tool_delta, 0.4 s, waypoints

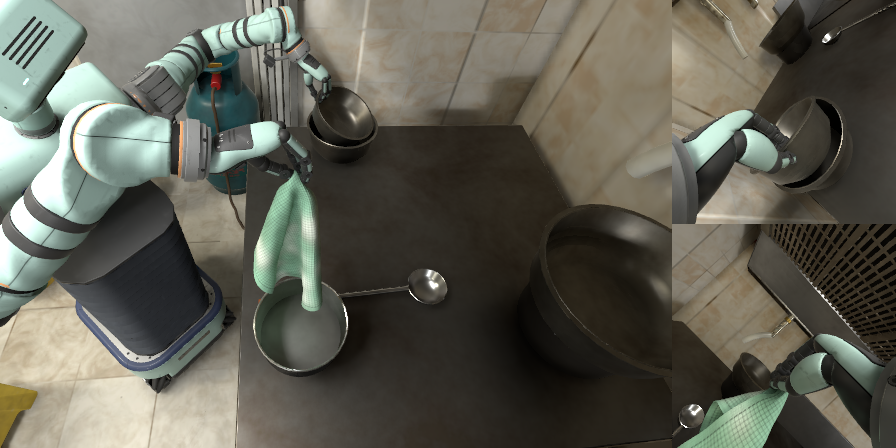R -20 363 342, 59 80 13, 78 -61 17, 0, tips 12 32 105, 18 38 104, 3 42 106. L 3 664 900, 10 99 -3, -93 10 36, 0, tips 11 -34 104, 17 -44 104, 3 -43 106. Camera 1613, 6 81 59, 100 -7 0

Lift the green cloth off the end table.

R502503495499500499500t505536480i497480488m502486492 L504501501501500494500t501473486i499520489m502517488
